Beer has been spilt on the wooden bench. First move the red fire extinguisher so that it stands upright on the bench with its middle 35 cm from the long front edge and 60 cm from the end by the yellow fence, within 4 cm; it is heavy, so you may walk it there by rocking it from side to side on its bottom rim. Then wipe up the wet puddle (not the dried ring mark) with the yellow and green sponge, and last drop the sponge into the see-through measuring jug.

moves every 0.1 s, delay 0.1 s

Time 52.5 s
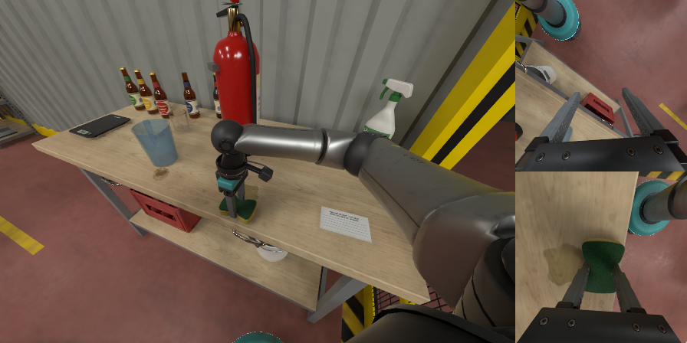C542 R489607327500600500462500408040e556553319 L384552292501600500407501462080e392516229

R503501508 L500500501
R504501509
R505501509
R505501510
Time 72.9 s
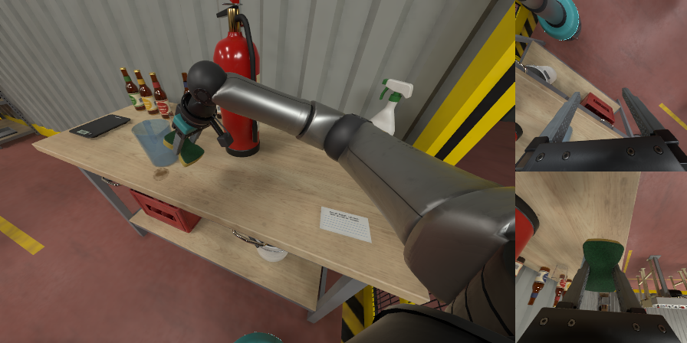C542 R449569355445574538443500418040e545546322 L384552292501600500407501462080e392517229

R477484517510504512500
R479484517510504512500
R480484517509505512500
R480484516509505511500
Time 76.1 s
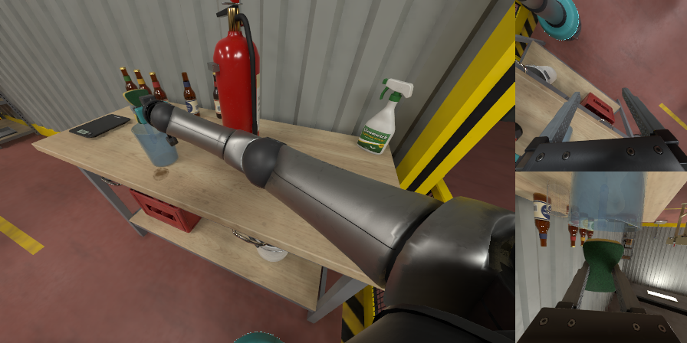C542 R411556389431514571428501430040e509551310 L384552292501600500407501462080e392516229

R500514500
R500513501
R500512501
R500511501
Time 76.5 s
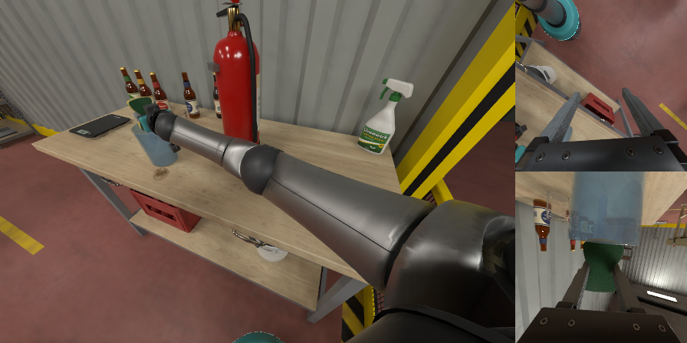C542 R411562389431514571428501430040e508554309 L384552292501600500407501462080e392516229

R500508500
R500505500
hold
R500501500
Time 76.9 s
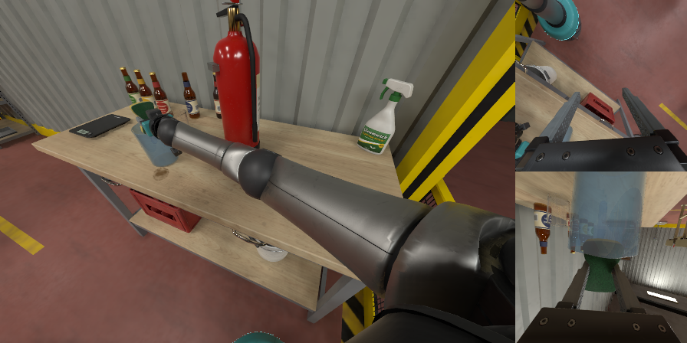C542 R411565390431514571428501430040e507555308 L384552292501600500407501462080e392516229

hold
hold
R500499500500500500540
hold
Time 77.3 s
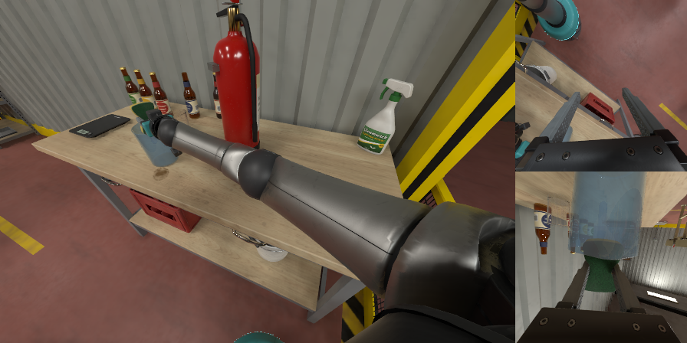C542 R411565389431514571428501430042e507555308 L384552292501600500407501462080e392516229

hold
hold
hold
hold
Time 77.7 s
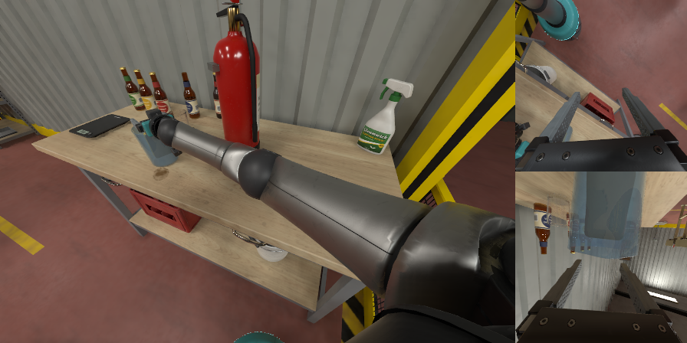C542 R411565389431514571428501430077e507555308 L384552292501600500407501462080e392516229

hold
hold
hold
hold
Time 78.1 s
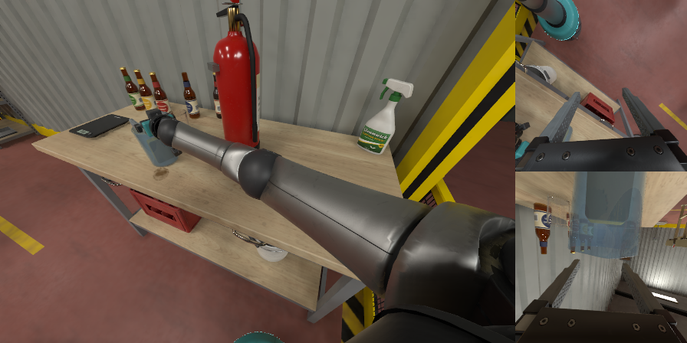C542 R411565390431514571428501430080e507555308 L384552292501600500407501462080e392516229

R502498498
R504496496
R508493492
R511490489e523508509
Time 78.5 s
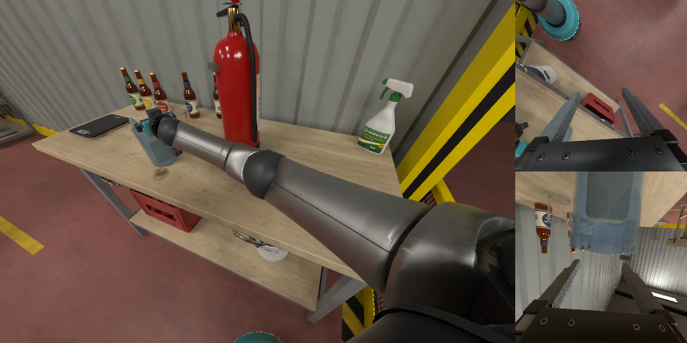C542 R412563388431514571428501430080e511557309 L384552292501600500407501462080e392516229

R514487485e527507510
R517484482e528507509
R519481480e528506508
R520480479e527504507
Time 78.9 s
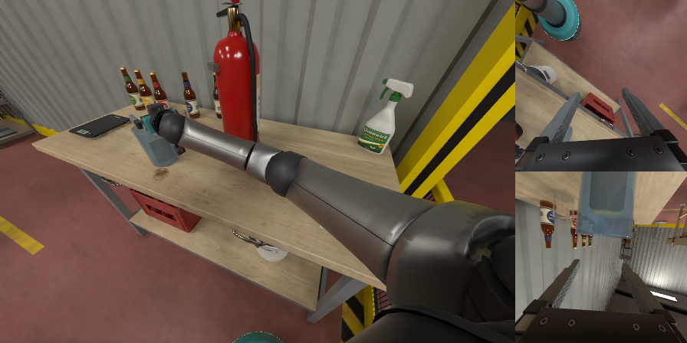C542 R419557381431514571428501430080e520560313 L384552292501600500407501462080e392516229

R521479478e525502506
R521478477e524500506
R521479477e522499505
R521480479e519498504
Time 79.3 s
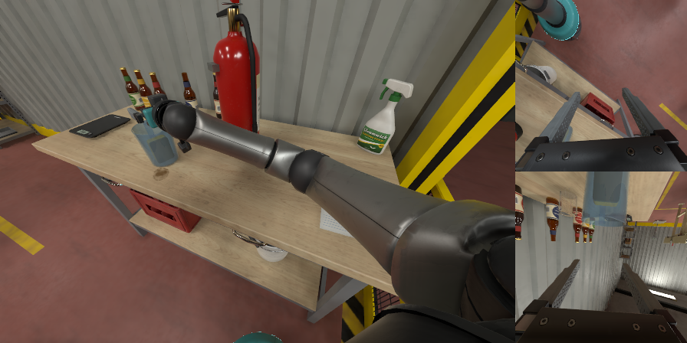C542 R428548371431514571428501430080e531561316 L384552292501600500407501462080e392516229

R519480481e518496504
R518482482
R515484485
R512486487
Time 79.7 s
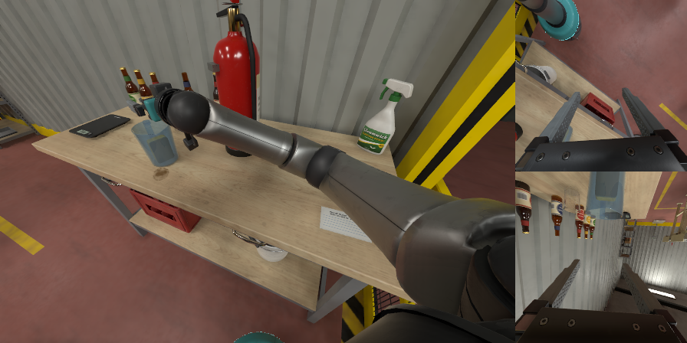C542 R437540362431514571428501430080e540559317 L384552292501600500407501462080e392516229

R509490491
R505494494
R503497498
hold
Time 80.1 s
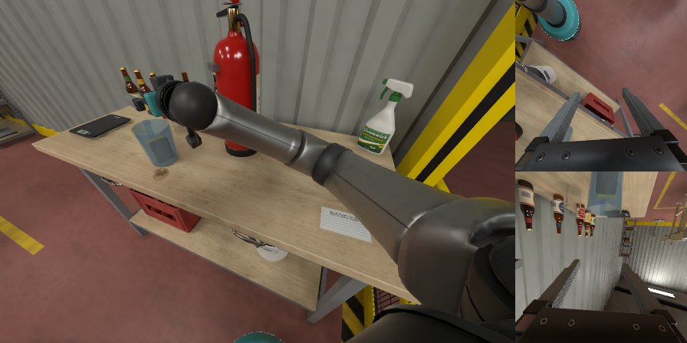C542 R440537359431514571428501430080e541559318 L384552292501600500407501462080e392516229

hold
hold
hold
hold
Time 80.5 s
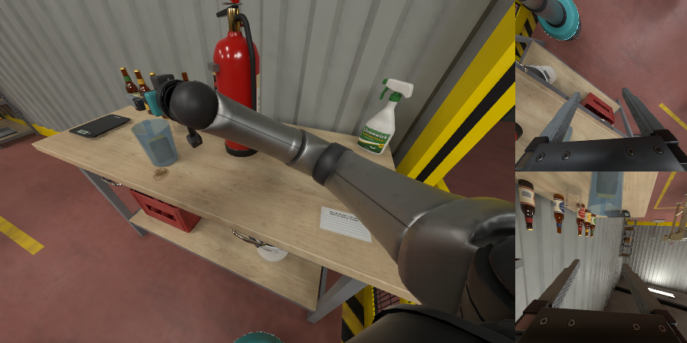C542 R440537359431514571428501430080e541558318 L384552292501600500407501462080e392516229

hold
hold
hold
hold
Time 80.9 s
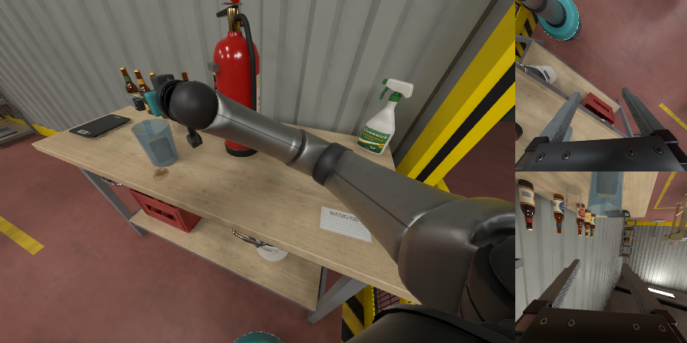C542 R440537359431514571428501430080e541558318 L384552292501600500407501462080e392516229

hold
hold
hold
hold
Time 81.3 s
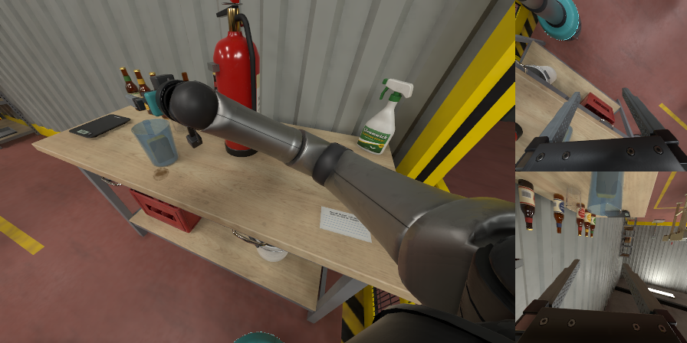C542 R440537359431514571428501430080e541558318 L384552292501600500407501462080e392516229

hold
hold
hold
hold
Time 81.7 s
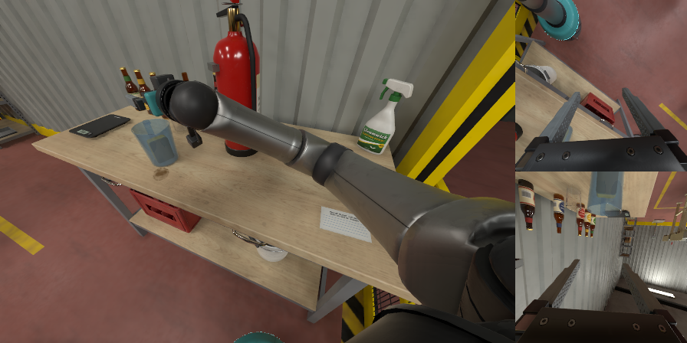C542 R440537359431514571428501430080e541558318 L384552292501600500407501462080e392516229

done
